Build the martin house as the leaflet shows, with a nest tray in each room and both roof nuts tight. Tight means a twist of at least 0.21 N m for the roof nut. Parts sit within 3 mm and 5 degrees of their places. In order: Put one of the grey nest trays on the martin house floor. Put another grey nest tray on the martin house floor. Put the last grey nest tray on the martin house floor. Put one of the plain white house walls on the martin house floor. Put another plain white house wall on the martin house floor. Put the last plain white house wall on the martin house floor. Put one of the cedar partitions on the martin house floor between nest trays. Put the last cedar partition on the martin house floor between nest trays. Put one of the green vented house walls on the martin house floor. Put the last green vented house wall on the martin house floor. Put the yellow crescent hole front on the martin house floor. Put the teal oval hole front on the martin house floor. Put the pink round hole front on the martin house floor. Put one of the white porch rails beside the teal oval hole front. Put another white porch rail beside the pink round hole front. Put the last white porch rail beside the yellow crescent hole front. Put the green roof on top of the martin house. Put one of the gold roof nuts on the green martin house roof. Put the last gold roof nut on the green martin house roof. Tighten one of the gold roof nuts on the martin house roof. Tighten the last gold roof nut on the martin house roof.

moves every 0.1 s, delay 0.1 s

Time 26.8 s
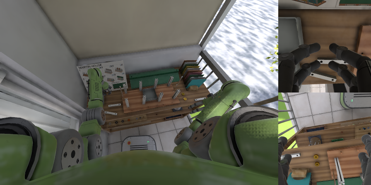C560 R607652304501600501400501492126t518426647i518574647m482574647r482426647e556615254 L426688357505600499598495521014t518515647i518485646m482485646r482515646e441623283

L463525489500498499500
L470521491500498500500
L479516493501499500500
L486511495
L493505496
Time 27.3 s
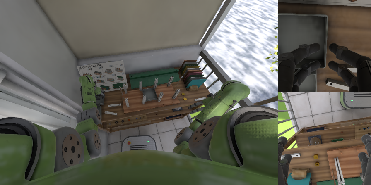C560 R607652304501600501400501492126t518426647i518574647m482574647r482426647e556615254 L410700352507600500597493524014t518515647i518485646m482485646r482515646e434625282

hold
hold
hold
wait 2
L501500500
hold
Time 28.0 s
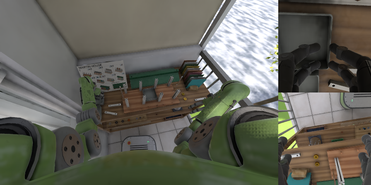C560 R607652304501600501400501492126t518426647i518574647m482574647r482426647e556615254 L409701352507600500597494524014t518515647i518485646m482485646r482515646e434625282

L501499499
hold
hold
hold
L504501495
L508503490
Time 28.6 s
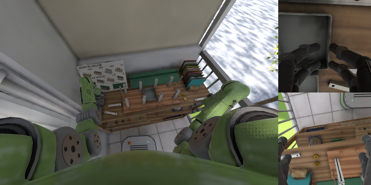C560 R607652304501600501400501492126t518426647i518574647m482574647r482426647e556615254 L409701352507600500597494524014t518515647i518485646m482485646r482515646e434625282

L509507489
L507511492500501500500
L504514496
L502516498
L501514499
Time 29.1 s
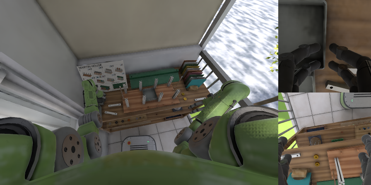C559 R607652304501600501400501492126t518426647i518574647m482574647r482426647e556615254 L412707348507600499597494523014t518515647i518485646m482485646r482515646e436628279

L501510500
L501505499
hold
L500499499
Lt500497499i500502500m500502500r500498500
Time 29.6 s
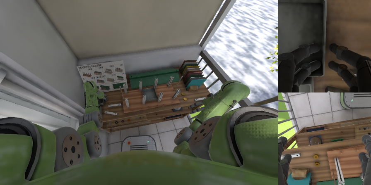C560 R607652304501600501400501492126t518426647i518574647m482574647r482426647e556615254 L413711348507600500597494523014t518515647i518485646m482485646r482515646e436629279

Lt500495499i500504500m500504500r500496500
Lt500495500i500504500m500504500
Lt500496500i500504500m500505500r500496500
Lt500496500i500504500m500505500r500496500
Lt500496500i500504500m500505500r500496500
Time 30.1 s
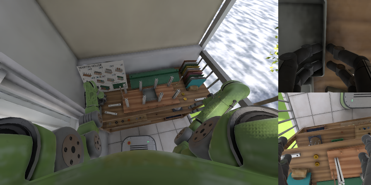C560 R607652304501600501400501492126t518426647i518574647m482574647r482426647e556615254 L413711348507600500597494523004t518509646i518489646m482489647r482511646e436629279

Lt500496500i500505500m500505500r500496500
Lt500501500i500502500m500500499r500496500
Lt500499499m500502499r500499500
Lt500490495i500514493m500515493r500487494
L500499499t500480490i500526485m500528485r500475485
L500494499t500476486i500534478m500534478r500468478
